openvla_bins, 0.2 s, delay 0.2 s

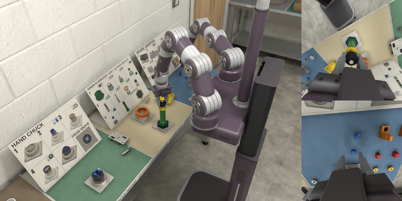R 260 -202 2036, 6 77 64, 48 -58 66, 42. L 66 14 1589, 5 77 64, -95 23 -20, 37. Base. Camera 1221, -5 -76 -64

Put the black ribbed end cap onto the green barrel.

128 128 128 128 128 128 115 128 130 130 128 128 128 78 128 128 128
